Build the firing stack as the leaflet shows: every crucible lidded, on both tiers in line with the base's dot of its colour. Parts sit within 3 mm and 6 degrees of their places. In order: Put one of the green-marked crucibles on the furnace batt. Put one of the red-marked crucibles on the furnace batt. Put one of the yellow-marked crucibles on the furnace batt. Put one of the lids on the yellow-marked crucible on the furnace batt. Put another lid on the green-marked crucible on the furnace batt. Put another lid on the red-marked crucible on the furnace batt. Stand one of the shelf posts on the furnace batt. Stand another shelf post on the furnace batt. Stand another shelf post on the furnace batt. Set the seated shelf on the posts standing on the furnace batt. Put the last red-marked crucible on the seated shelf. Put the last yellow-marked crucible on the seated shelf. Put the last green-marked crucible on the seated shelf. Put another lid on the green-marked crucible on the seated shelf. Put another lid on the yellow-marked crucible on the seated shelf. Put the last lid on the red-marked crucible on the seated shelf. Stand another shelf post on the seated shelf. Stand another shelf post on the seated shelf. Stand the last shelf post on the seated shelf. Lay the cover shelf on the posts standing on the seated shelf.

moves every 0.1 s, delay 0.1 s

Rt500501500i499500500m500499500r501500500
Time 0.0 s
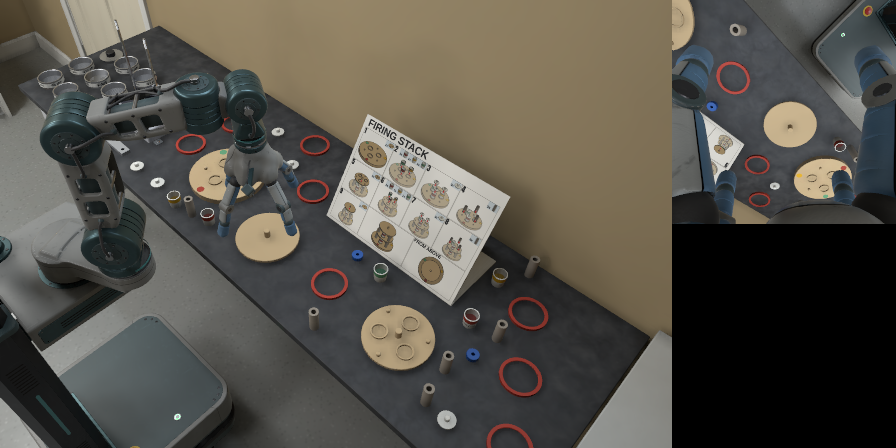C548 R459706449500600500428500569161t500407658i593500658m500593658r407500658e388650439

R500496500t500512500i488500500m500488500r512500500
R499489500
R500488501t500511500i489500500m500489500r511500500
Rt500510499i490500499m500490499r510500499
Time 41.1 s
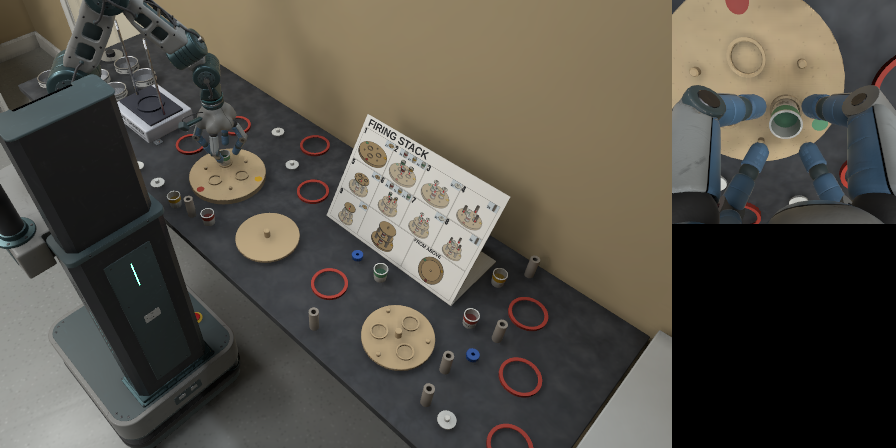C548 R417765563501600503507497600053t500464657i536500657m500536658r464500658e373644554

R515483492500489500500
R519489490499485500500
R522492490499483500500
R522494491499483500500
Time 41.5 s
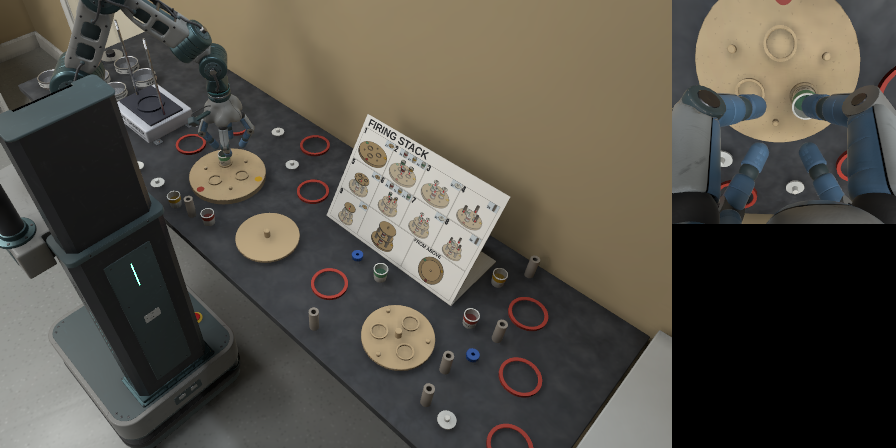C548 R424758559501600502489498599053t500464657i536500657m500536658r464500658e372641552

R523496490499483501500
R523498490499483500500
R523499490500483500500
R522501491500485500500
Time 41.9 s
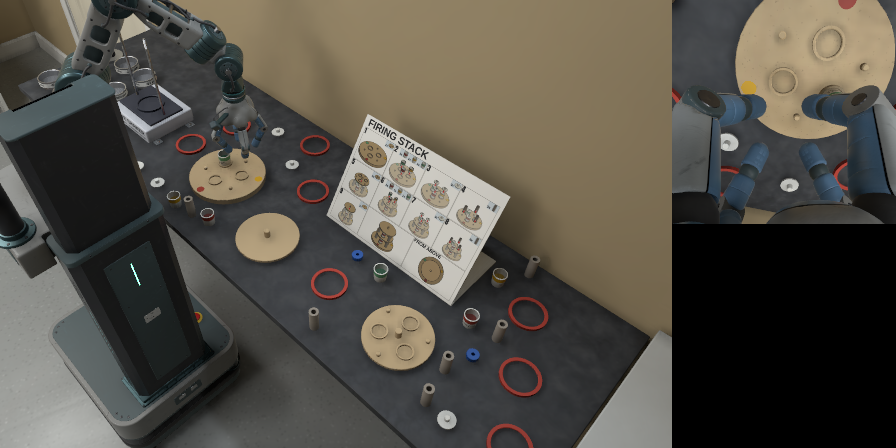C548 R433756555500600501464499593053t500464657i536500657m500536658r464500658e378643550

R521504491499488500500
R516508493499493500500
R511510496500497499500
R505507498
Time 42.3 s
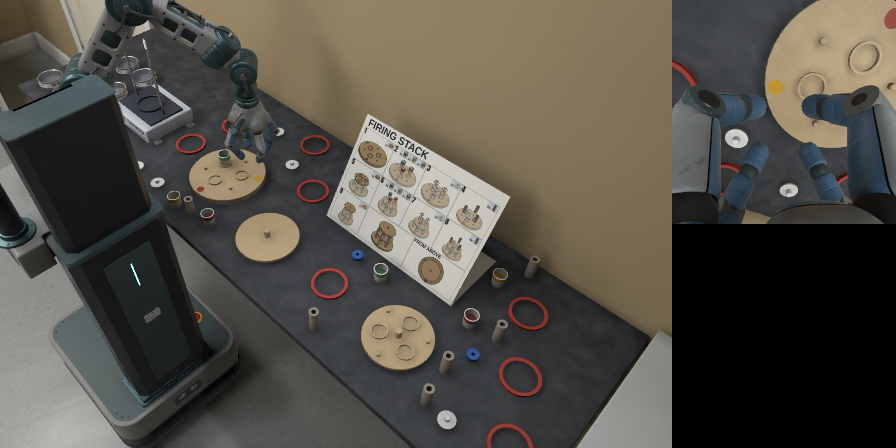C548 R441758552499600500451500587053t500464657i536500657m500536658r464500658e386646548

hold
hold
hold
hold
B496500500
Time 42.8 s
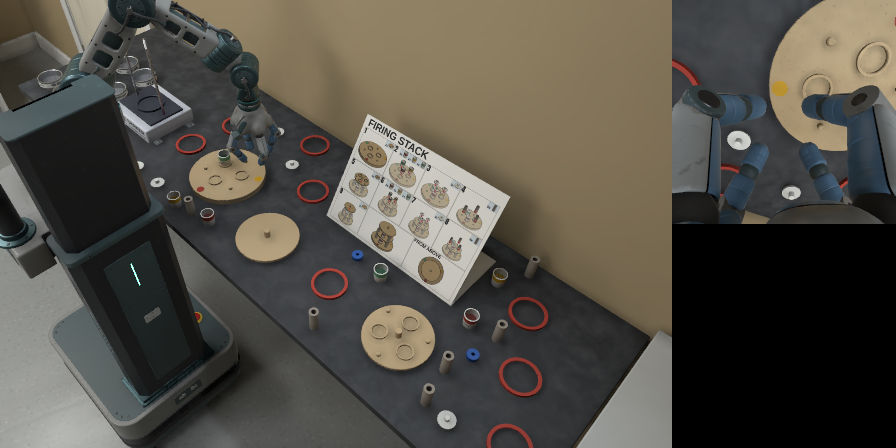C548 R442760551500600500451500587053t500464657i536500657m500536658r464500658e387647548

B491500500
B485500500
B478500500
B472500500
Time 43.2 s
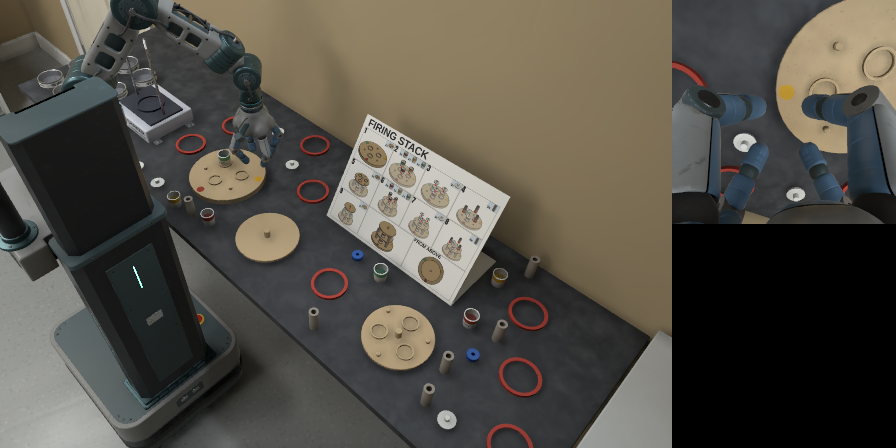C548 R444760549500600500451500587053t500464657i536500657m500536658r464500658e390647545

B467500500
B462500500
B456500501
B451500501
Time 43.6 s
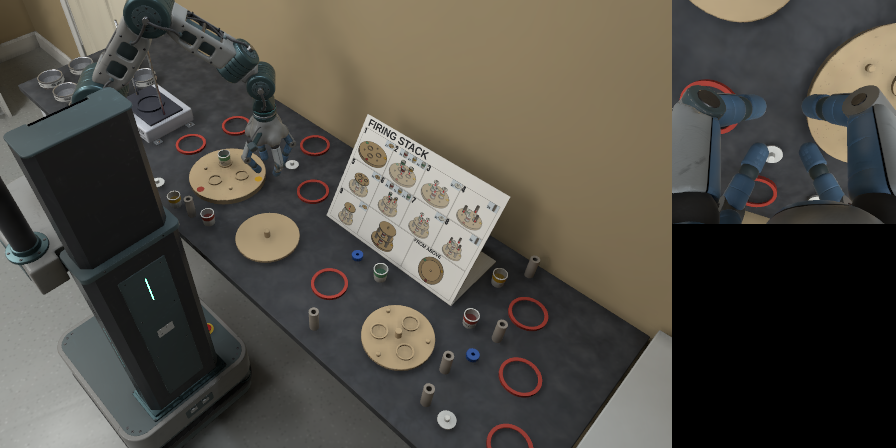C548 R453760540500600500451500587053t500464657i536500657m500536658r464500658e400647535

B447500500
B443500500
B439500500
B436500501
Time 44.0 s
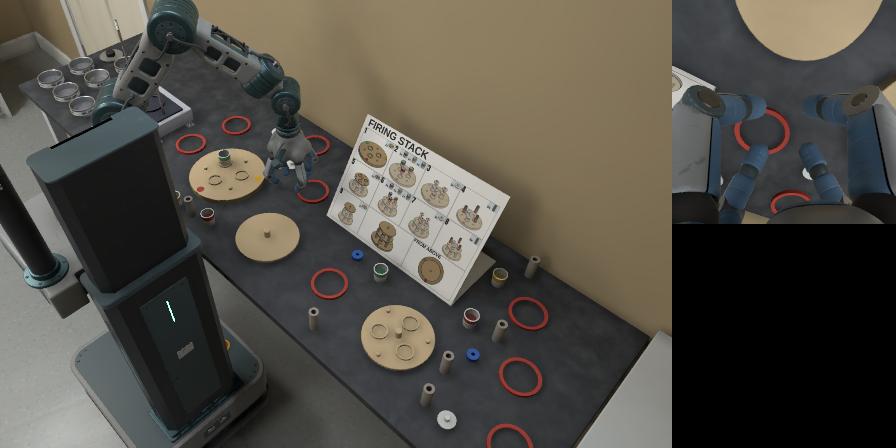C548 R471760523500600500450500587053t500464657i536500657m500536658r464500658e416647519

B433500501
B431500501
B430500500
B428500500
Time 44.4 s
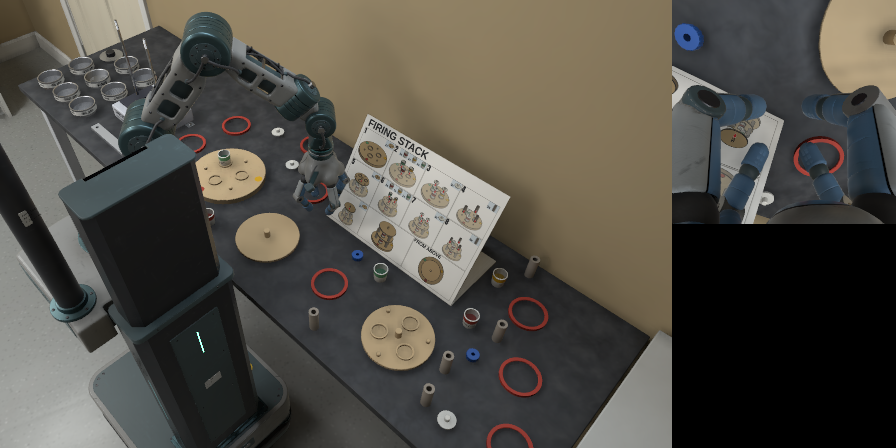C548 R492760502500600500450500587053t500464657i536500657m500536658r464500658e437647498

B427500501
B428500501
B428500501
B429500500
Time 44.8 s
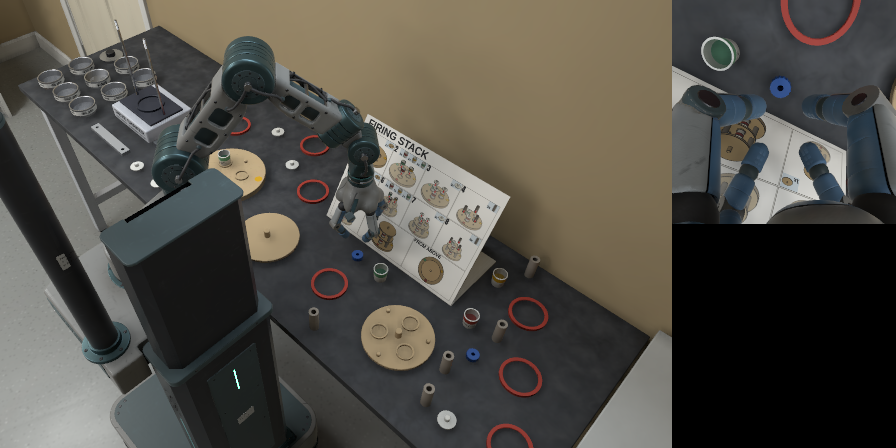C548 R514760480500600500450500587053t500464657i536500657m500536658r464500658e460647476

B431500500
B433500500
B435500501
B438500501
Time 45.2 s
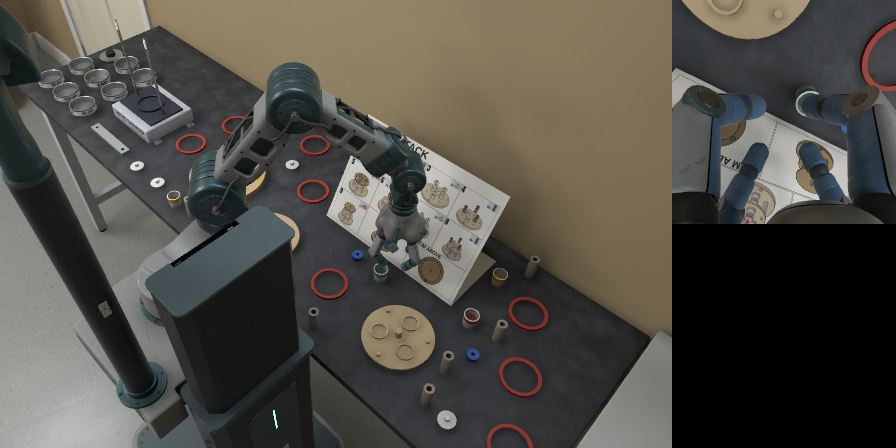C548 R536760458500600500450500587053t500464657i536500657m500536658r464500658e481647454

B441500501
B445500500
R500500500 B450500500
B454500500
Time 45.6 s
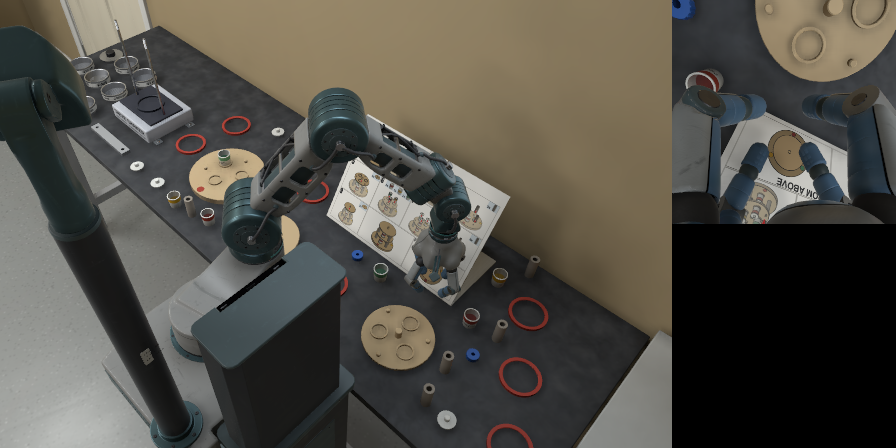C548 R554760440500600500450500587053t500464657i536500657m500536658r464500658e500647436

B459500501
B465500501
B471500500
B476500500
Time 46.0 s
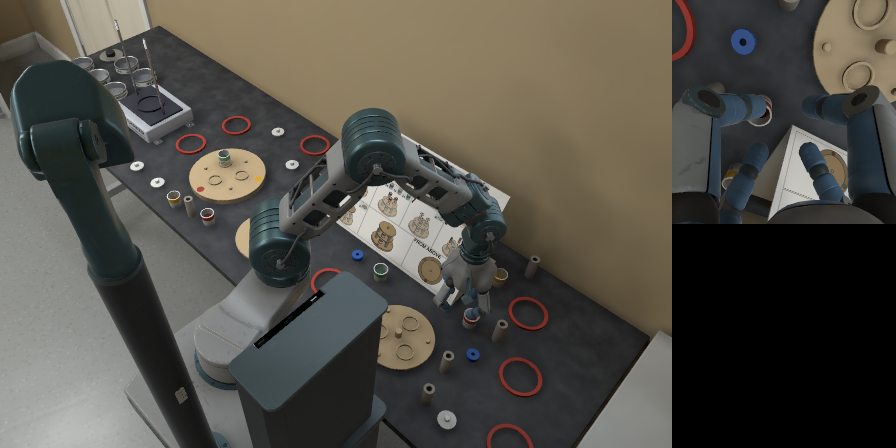C548 R566760428500600500450500587053t500464657i536500657m500536658r464500658e513647423

B482500500
B488500500
hold
hold
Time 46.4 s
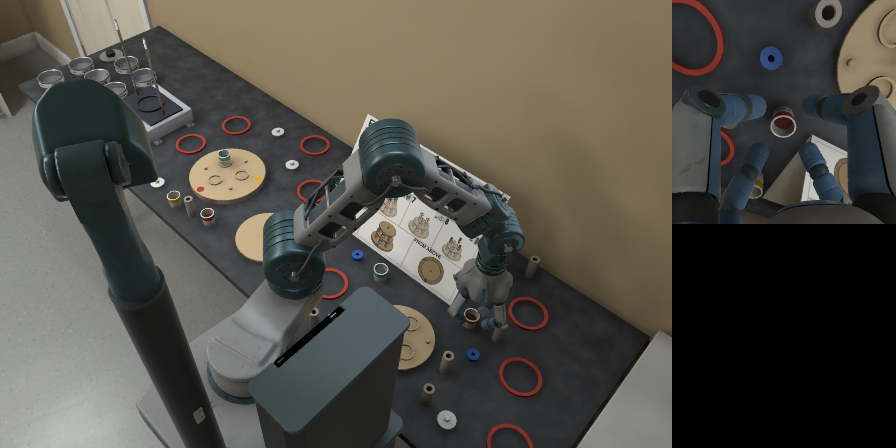C548 R573760421500600500450500586053t500464657i536500657m500536658r464500658e519647417

hold
hold
hold
hold
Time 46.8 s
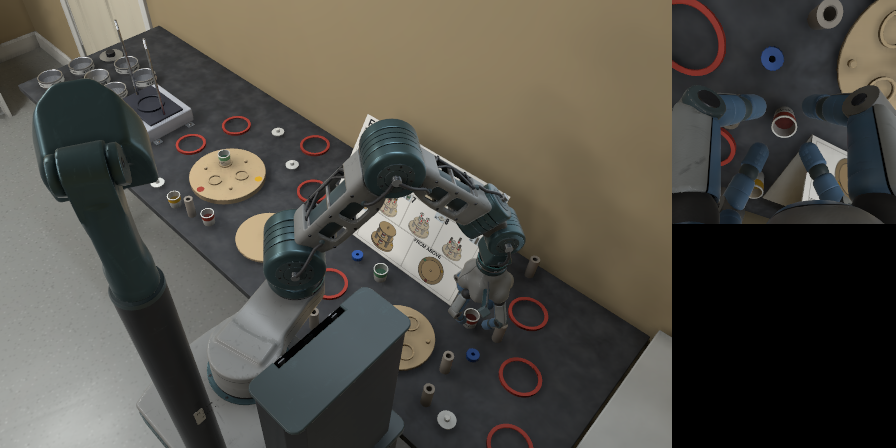C548 R573760421500600500450500586053t500464657i536500657m500536658r464500658e519647417

R501504505
R502510511500499500500
R504518517
R504524519500499500500
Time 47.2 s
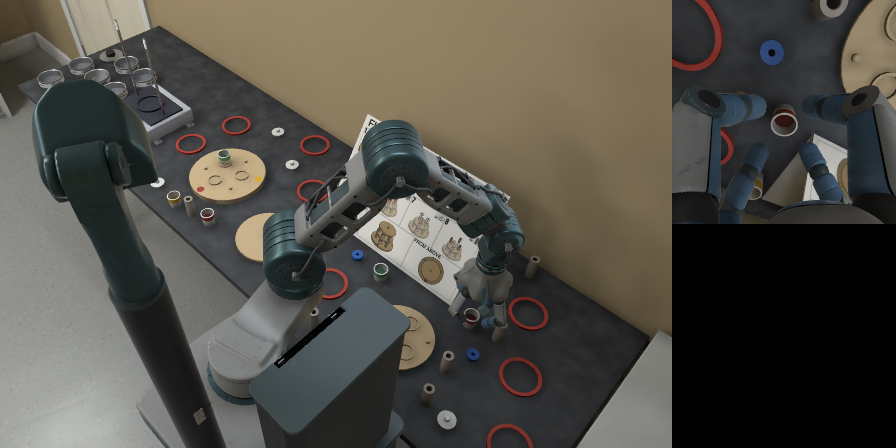C548 R574763424500600500449500586053t500464657i536500657m500536658r464500658e520648418

R503527514500499500500
R501527506
R500522501
R500515499
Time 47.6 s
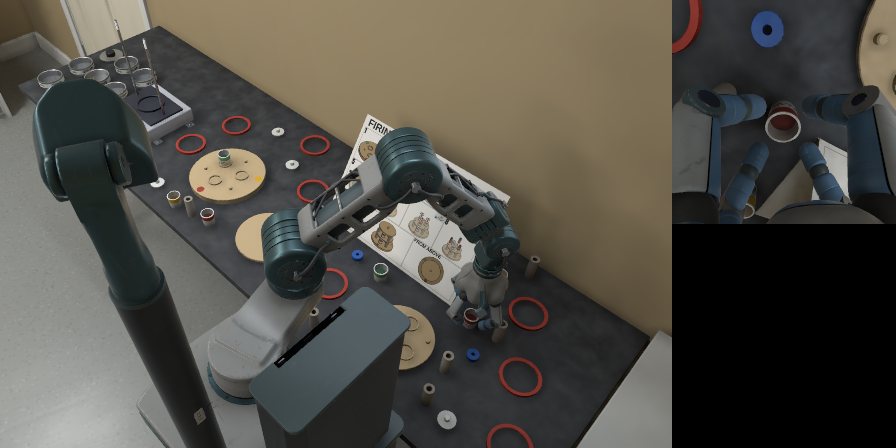C548 R575774429499600500448500586053t500464657i536500657m500536658r464500658e527655422

R499507499
hold
R500500500
hold
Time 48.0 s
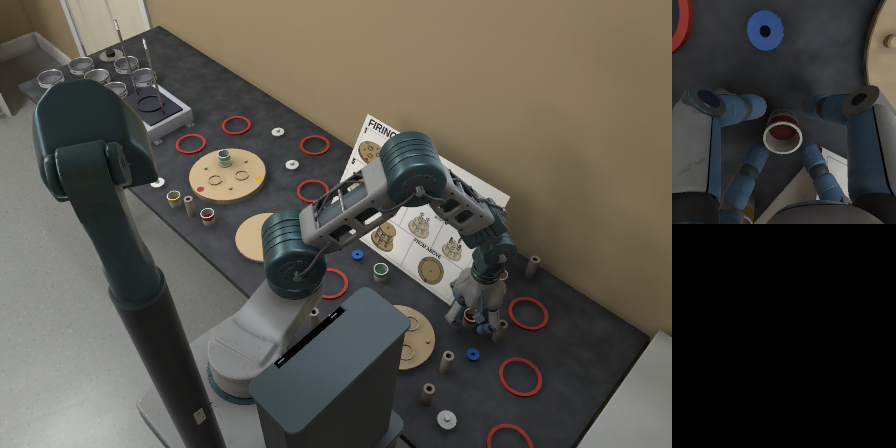C548 R575777429500600500448500586053t500464657i536500657m500536658r464500658e528657422

Rt500505500i495500500m500494500r506500500
hold
Ri495500500m500494500
Rt500505500i495500500m500494500r506500500
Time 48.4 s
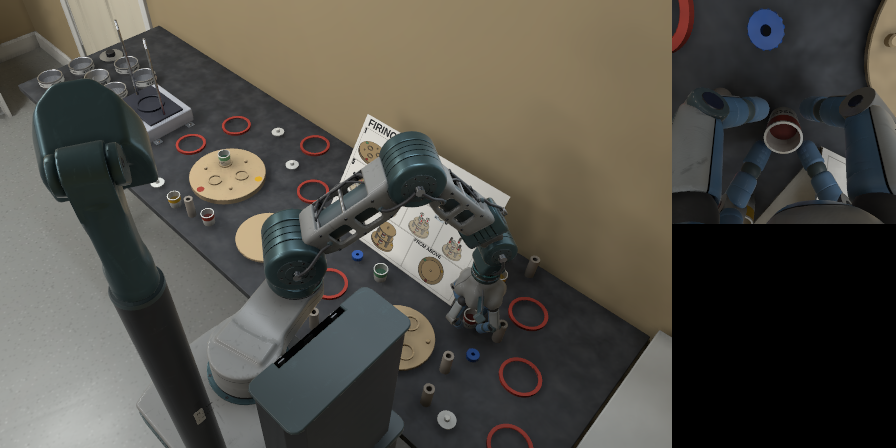C548 R575777429500600500448500586044t500468657i532500657m500531658r468500658e528657422

Rt500505500i495500500m500494500r506500500
Rt500505500i495500500m500494500
Rt500505500i495500500m500494500r506500500
Rt500505500i495500500m500494500r506500500
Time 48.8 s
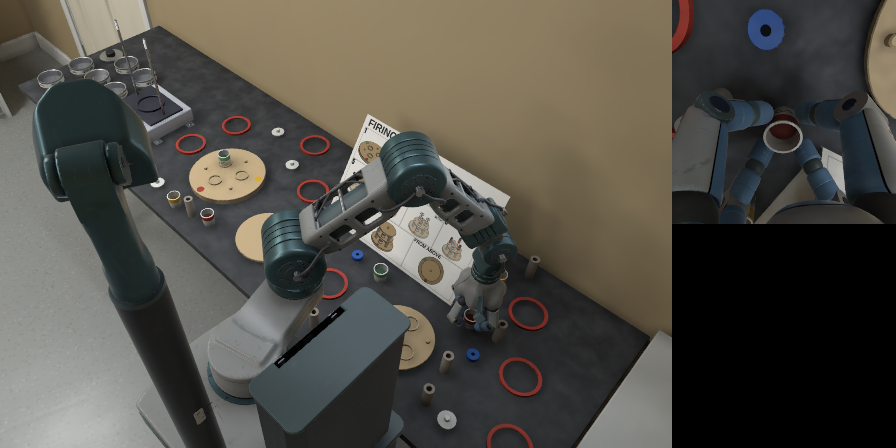C548 R575777429500600500448500586033t500473657i527500657m500525658r474500658e528657422

R500498500t500499500i495500500m500499499r501500499
R499492501t500499500i495500500r500500499
R498484502t500504498i497500498m500493497r506500497
R492473506t500508497i492500496m500488496r512500496
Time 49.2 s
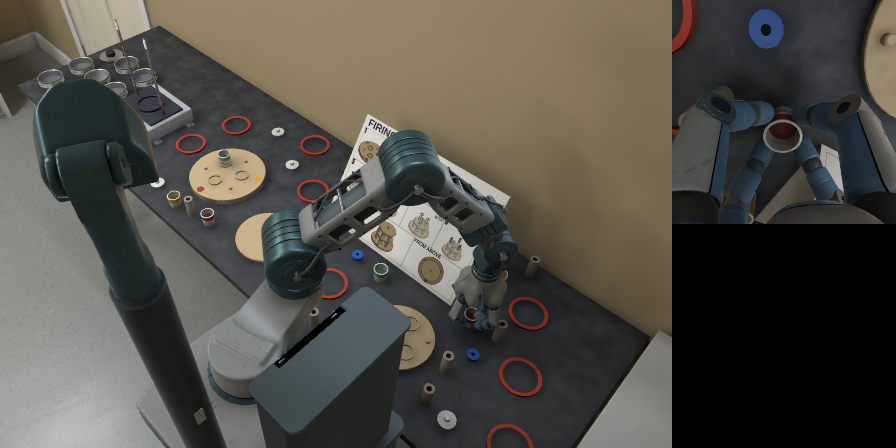C548 R575774429500600500448500586033t500473658i524500658m500525658r474500658e528656422

R484466511i492500496m500488496
R472469520t500507498i491500496m500488496r512500496
R463477527t500508497i490500495m500487494r513500494
R457486531i489500495m500485494r514500494
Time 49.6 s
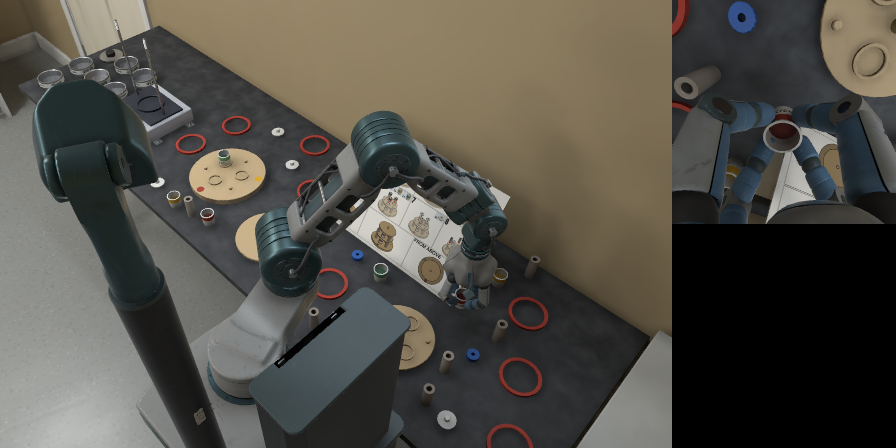C548 R566762435500600500448500586029t500475657i523500657m500523658r476500658e517648424

R454492532t500509497i488500495m500485493r515500494
R454496533i489500495
R455498534
R453499534r515500493
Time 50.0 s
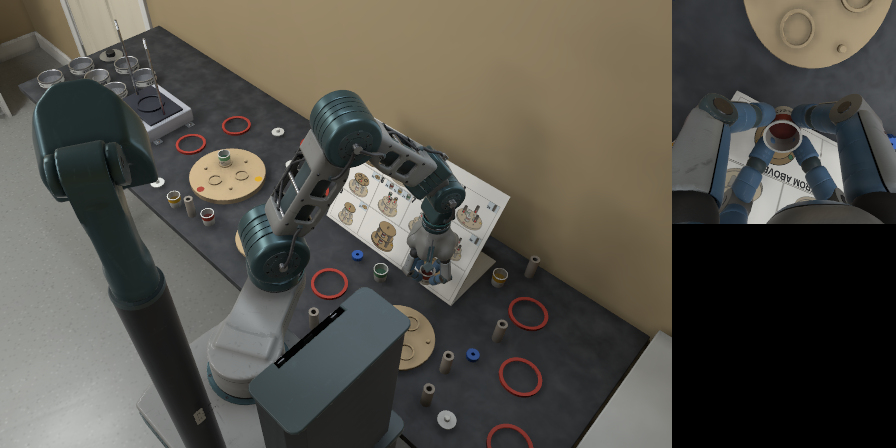C548 R547759449501600500448500586029t500475658i523500657m500523658r476500658e501643430

R450499534
R450499533
R452499532
R453499532
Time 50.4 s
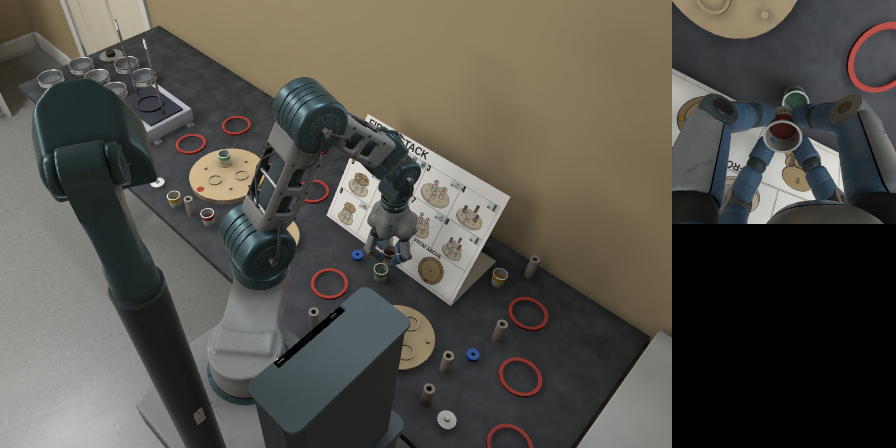C548 R526758463500600500448500586029t500475658i523500657m500523658r476500658e487640436

R453499533
R452500533
R452501532
R452501531
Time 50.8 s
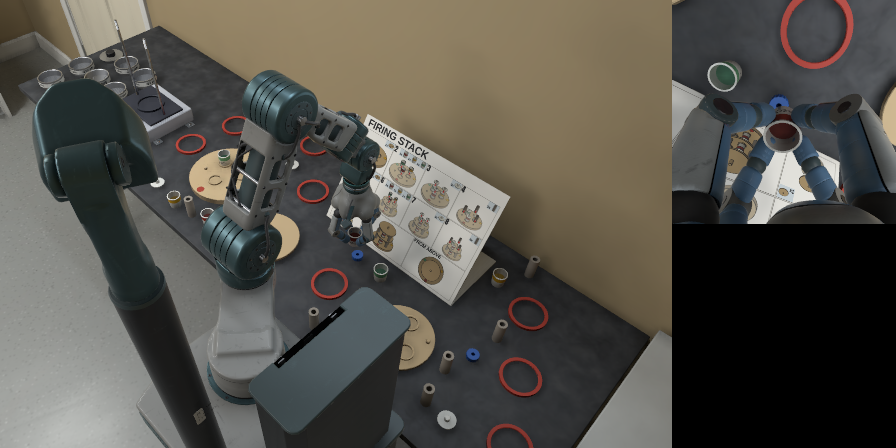C548 R506758477500600500448500586029t500475658i523500657m500523658r476500658e474640441

R451500531
R451499532
R452499532t500509496i490500496m501485493
R453500533
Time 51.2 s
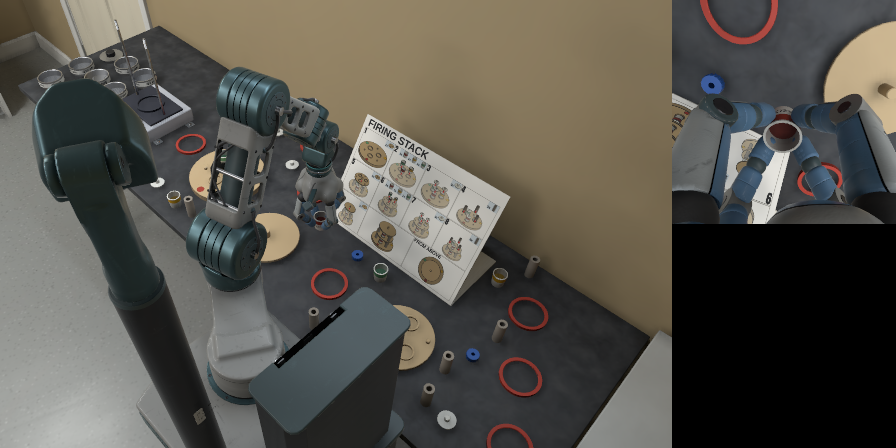C548 R485758491500600500448500586029t500475658i523500657m500523658r476500658e463641446

R453501534m501485493
R452501535m501484493
R451501535m501484493
R452501534m501484493
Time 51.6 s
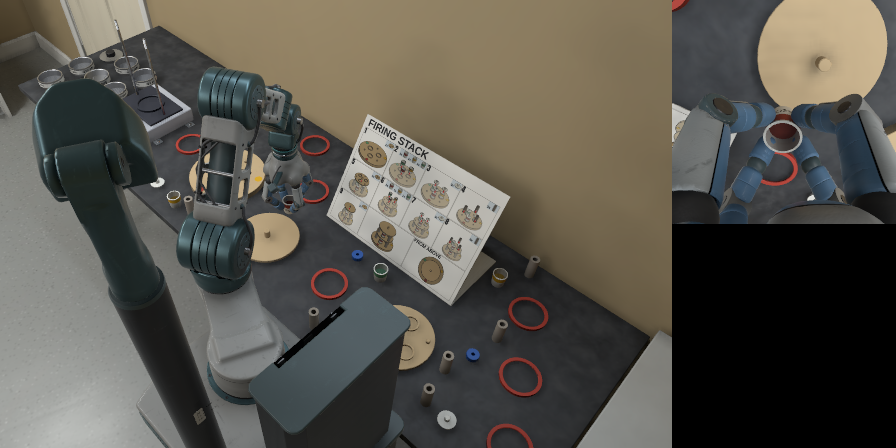C548 R465759505500600499448501586029t500476657i523500657m500523658r476500658e453644453

R453502533m501484493
R453501534m502484493
R453499535m502484493
R454498534m502484493
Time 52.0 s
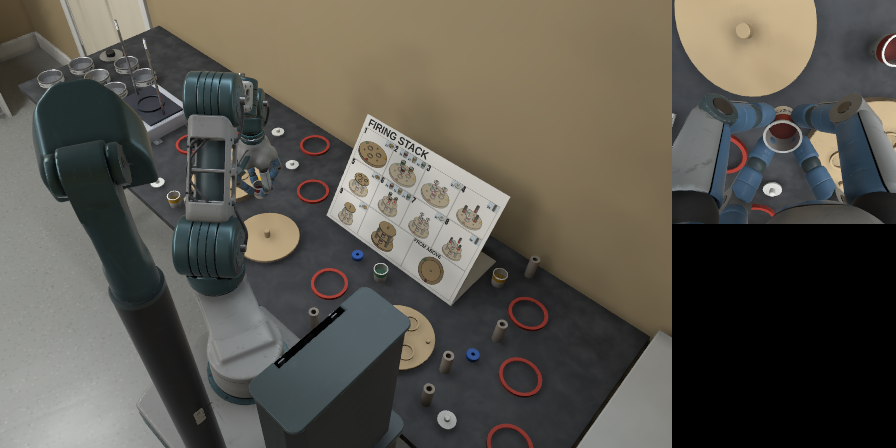C548 R445759520500600499448501586029t500476657i523500657m500523658r476500658e443651461

R455498532m502484493r516501493
R454499532i491501497m502484493
R453499533m502484493
R454503532m502484493r516501493
